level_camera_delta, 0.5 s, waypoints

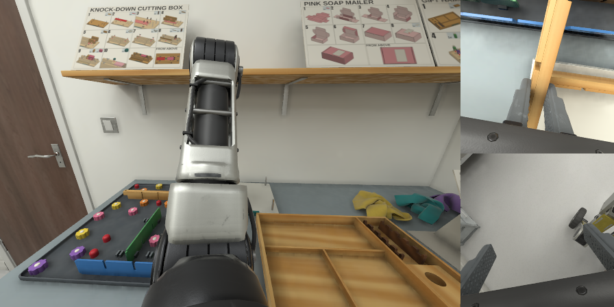R 279 195 -337, -26 88 -39, -84 0 55, 110. L -83 317 550, -9 100 1, 16 0 99, 17. Base. Head 80 18. Camera 447, 0 31 95, 100 0 0

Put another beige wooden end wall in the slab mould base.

R500500500 L603501536501566500494 E500500
